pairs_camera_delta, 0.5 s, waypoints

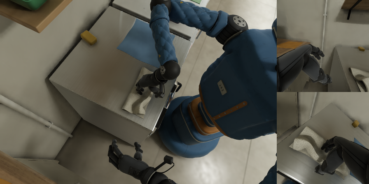R 50 7 802, 17 53 83, -89 -28 36, 62, tips 17 8 124, 27 86 125, 6 86 124, -16 86 121. L -51 207 649, -23 -38 89, 95 11 29, 73, tips 17 -2 124, 28 -91 125, 6 -91 125, -17 -92 121. Camera 1618, 9 -39 -92

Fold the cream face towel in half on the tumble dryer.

R: position x=+63 y=+32 z=-7 rotation rx=+0.0 ry=+0.9 rz=+0.9 grip=+1 thumb thumb_x=+0 thumb_y=+0 thumb_z=+0 index index_x=+0 index_y=+0 index_z=+0 middle middle_x=+0 middle_y=+0 middle_z=+0 ring ring_x=+0 ring_y=+0 ring_z=+0 | L: position x=+0 y=+0 z=+0 grip=+1 thumb thumb_x=+0 thumb_y=+0 thumb_z=+0 index index_x=+0 index_y=+0 index_z=+0 middle middle_x=+0 middle_y=+0 middle_z=+0 ring ring_x=+0 ring_y=+0 ring_z=+0
